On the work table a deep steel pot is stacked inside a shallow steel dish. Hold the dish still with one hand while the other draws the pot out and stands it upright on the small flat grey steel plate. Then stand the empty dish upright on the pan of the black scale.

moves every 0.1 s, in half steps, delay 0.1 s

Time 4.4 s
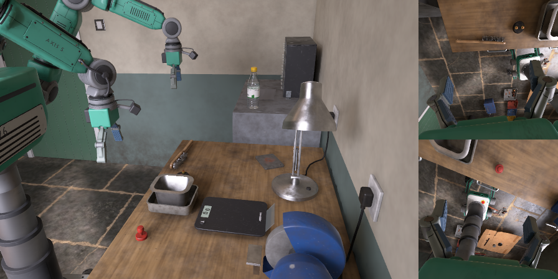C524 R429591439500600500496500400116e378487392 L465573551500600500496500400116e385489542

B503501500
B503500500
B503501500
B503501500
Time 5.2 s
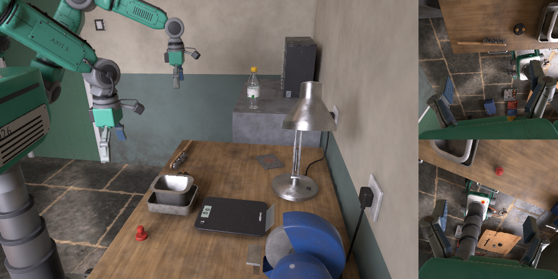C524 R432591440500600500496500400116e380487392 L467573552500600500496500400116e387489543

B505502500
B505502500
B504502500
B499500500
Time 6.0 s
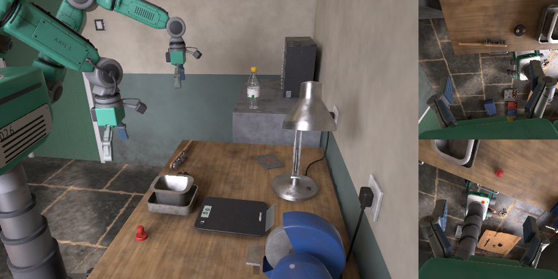C524 R433590440500600500496500400116e382487393 L468573553500600500496500400116e389489543

hold
hold
hold
hold
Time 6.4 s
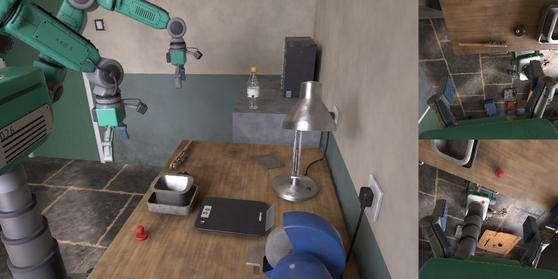C524 R433591440500600500496500400116e382487393 L469573552500600500496500400116e389489543

hold
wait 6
B498499500
B496499500
B495498500
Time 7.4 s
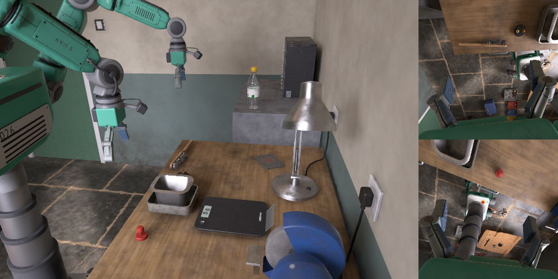C524 R433591440500600500496500400116e382487393 L469573552500600500496500400116e389489543

B496499500
B503503497
B510512484
B517523466
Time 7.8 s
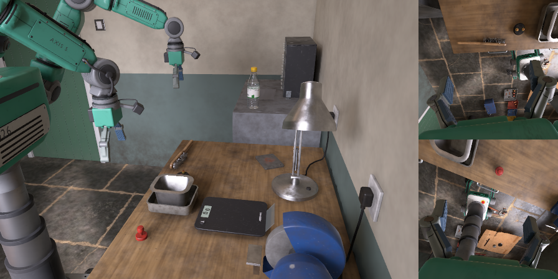C524 R431590439500600500496500400116e381487393 L467573551500600500496500400116e388489543

B523533451
B526537445
B524534449
B518525462
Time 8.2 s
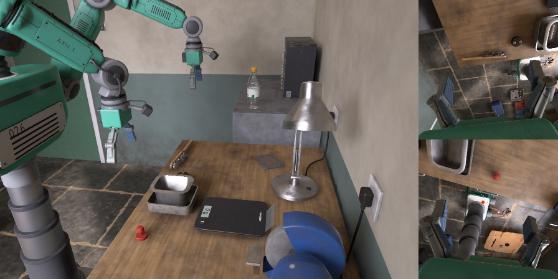C524 R439591438500600500483500401116e382487399 L488573545500600500483500401116e408489547

B509512481
hold
hold
hold
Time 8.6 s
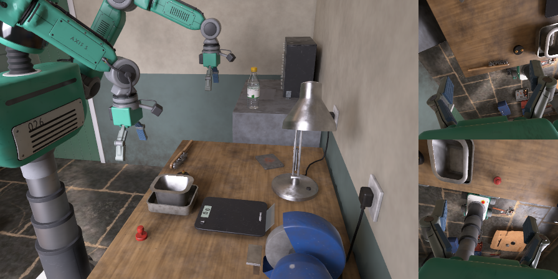C524 R443591440499600499476499403116e382487401 L500574543499600499476499403116e419488547

hold
hold
hold
hold
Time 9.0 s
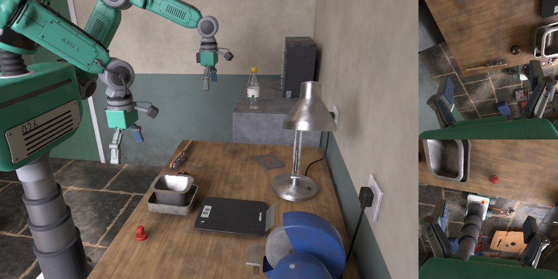C524 R442591437500600500476500403116e383487401 L499573540500600500476500403116e419489547

hold
hold
hold
L495496497e508506513 B500500500
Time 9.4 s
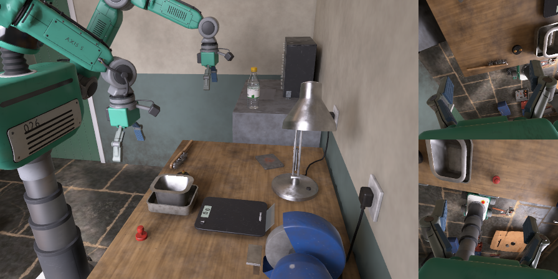C524 R443591439500600500476500403116e383487402 L499573542500600500476500403116e419489548

Le510512544
Le513518565
R498498503 Le515524572
Le516528570
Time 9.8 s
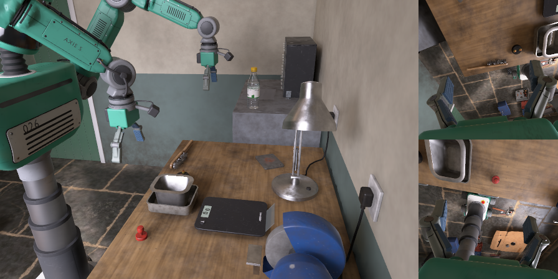C524 R442591438500600500476500403116e383487402 L499573541500600500476500403116e420490556

Le519534570
Le520538565
L498496496e521544564
Le523548561
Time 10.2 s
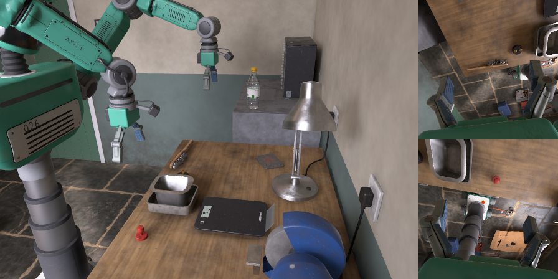C524 R442591439500600500476500403116e383487402 L499573542500600500476500403116e422496571

Le524550556
R498496499500500500460 L497498498500500500460e525552552
R501504498501496498460 L489502492500502500460e518542537
R508516496502490497460 L478510479501504498460e506518516
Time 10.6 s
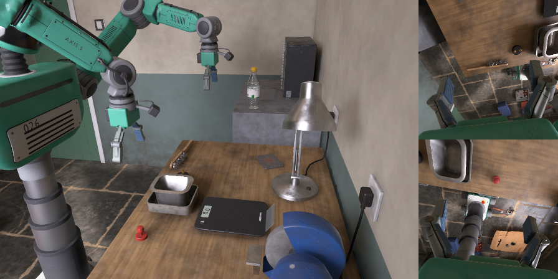C524 R443591439500600500476500403116e383487402 L499573542500600500476500403116e426506583

R513528495506478492500 L462520461502514497500
R518532496509466487460 L446530442505528493460
R518534498510458483460 L434536434507538490463
R518536498510456483460 L429538430505544489500e496492492
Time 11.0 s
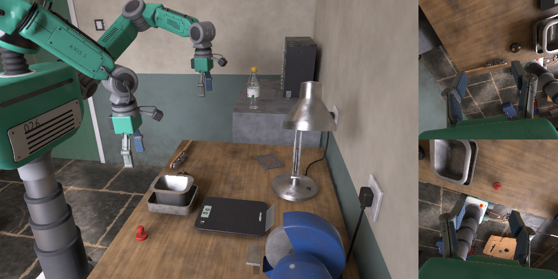C524 R446596439505600504492504400071e387490399 L492578535502600502466502406076e425507585

R517536500510456483460 L429540430505546489500e504494488
R519534501511456481467 L434538431505548489500e507492480
R518534503511454481500 L437536430508548489500e509488470
R518536503512456484500 L435536429508546489500
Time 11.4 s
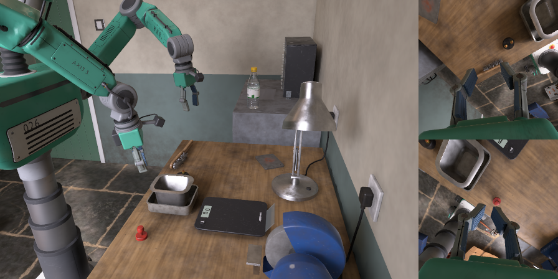C524 R450604439514598514525511404005e392494391 L478587520512599504438511422044e424503582

R516536502512456484500 L437540430505546489500
R516534502510456483500 L438542432505546489500
R517534504510456483500 L439546434507546490500e522492437
R518534506513454482500 L438546432508548489500e525494427
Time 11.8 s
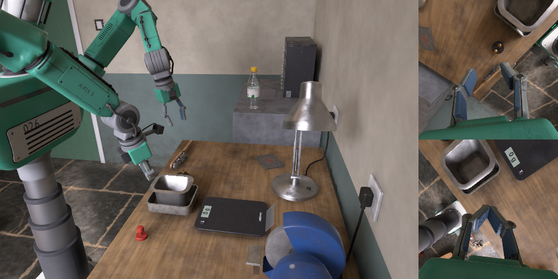C524 R454612439519594528556513418000e399503381 L466596506522597504417521448044e426500571

R518536506513454482500 L439550430505548489500e518492412
R515536506510456483500 L439550430505548489500e510486397
R510536510510456483500 L443552432505546489500e511496390
R511536513513456482500 L447556433506546487500e519512391
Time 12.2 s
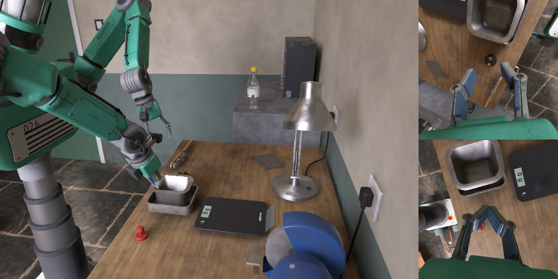C524 R458621441518589541581510442000e406517369 L453607491531595500407530481044e429497552

R512540511512456484500 L458566438507544490500e528530392
R514540512510458483500 L467572442506538492500e533544398
R510536517509468487500 L481566457502526494500
R506532519505482493500 L496554475500514497500
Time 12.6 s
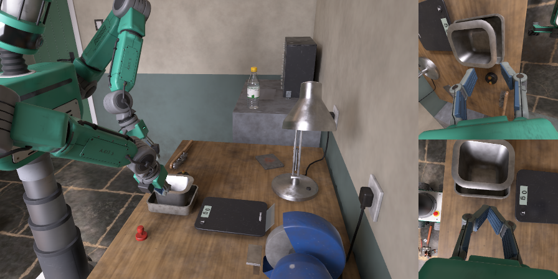C524 R461629444514584553596503472000e411538358 L444621478537593495408538512044e434501529

R503518517502492497500 L504532491
L503512500498502499500
hold
hold
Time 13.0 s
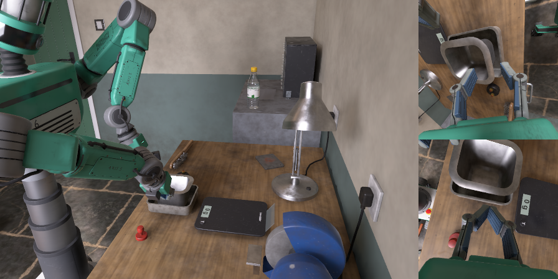C524 R463634446511582557598500480000e413546357 L444630474538592492410539518044e438508522

hold
R499498502
L500496503
R498496503 L499494504
hold
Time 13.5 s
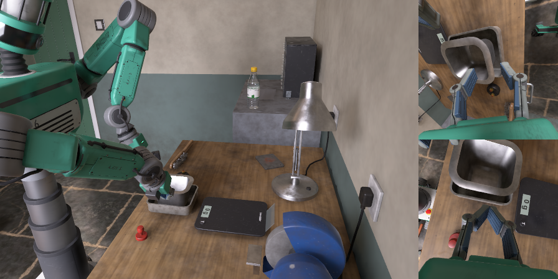C524 R462634446511582557598500480000e413546357 L444629474538592492410539518044e438508522

hold
hold
R499512509 L500506500
R501528516 L503516500
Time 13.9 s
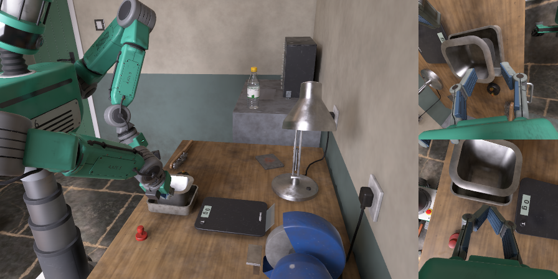C524 R462634447511582557598500480000e413545357 L444629475538592492410539518044e438507522

R507544522498500499500 L510528500
R508550523 L513534499
R505546521 L512536501
R501534516 L510532500
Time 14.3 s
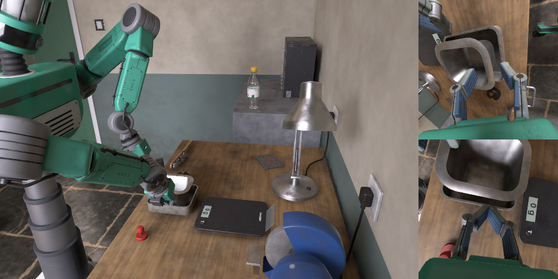C524 R464644451511582556598500480000e417550362 L447636474538592492410539518044e441512520

R500520510 L509524501
R499514509 L507518500
R498508506 L506514499
R498506503 L504510498
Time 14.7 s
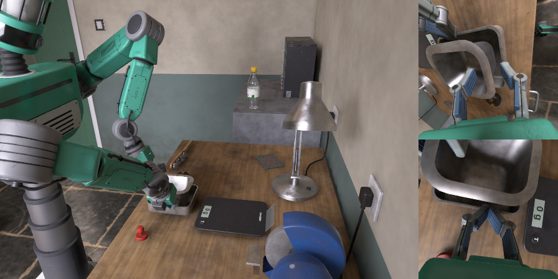C524 R464648453512582556598500480000e419554366 L449641474538592492410539518044e444518518

R498506503
hold
R498506503 L500498503
hold
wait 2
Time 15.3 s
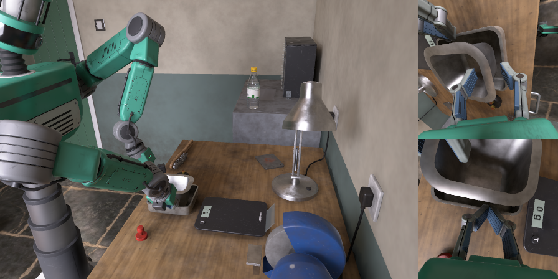C524 R464648453512582556598499480000e419554366 L449642474538592492410539518044e445519518

L499498502500500500460
L499498502500500500460
L499498502500500500460
L499498502500500500460
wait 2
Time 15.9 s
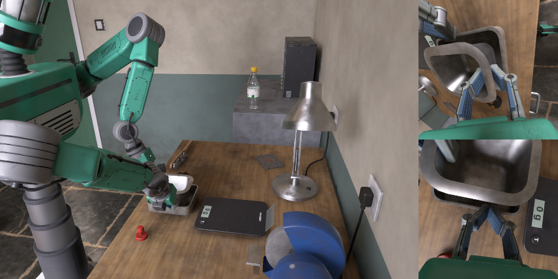C524 R464648453512582556598499480000e419554366 L449642474538592492410539518004e445519518

L500488503
L499474502
L504448505
L514422512
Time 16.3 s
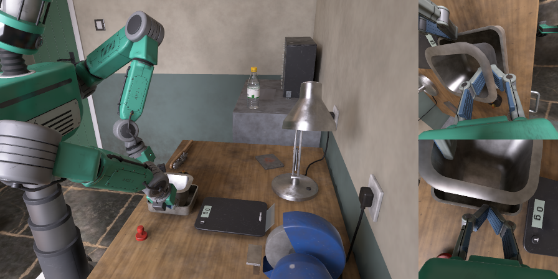C524 R464648453512582556598499480000e419554366 L449640474538592493410539518004e444517519

L536420525501496498500e468440556
L566444542500492497500e485464566
L590472556498490499500
L599490565500490500500
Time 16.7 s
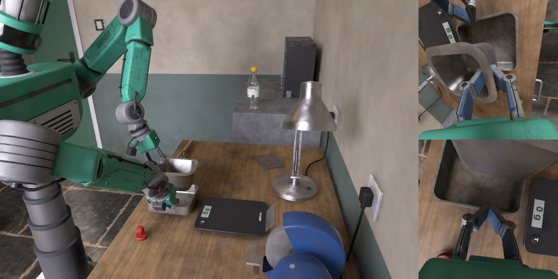C524 R464648453512582556598499480000e419554366 L457627478538592494409539516004e438506529

L596498565501488498500
L594500564501486496500
L595500563500486497500e518522544
L593498563500488497500e519524546
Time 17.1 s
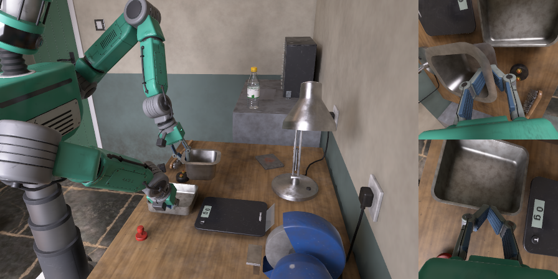C524 R464648453512582556598499480000e419554366 L477626492538592497408539508004e440507540

L593496563500488497500e519526543
L591496562500486497500e519528536
L589498561501486498500e520534534
L589498561501488498500
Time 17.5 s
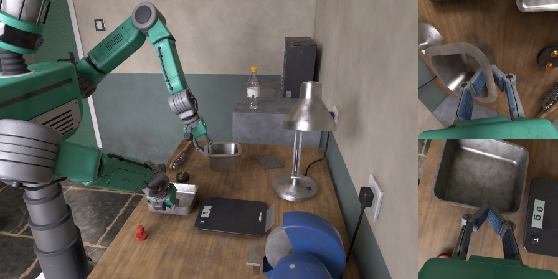C524 R464648453512582556598499480000e419554366 L497627505539592500408539499004e444512550

L589498561500488497500
L591496562500488497500
L591496562500488497500
L590500559500486497500e525558523
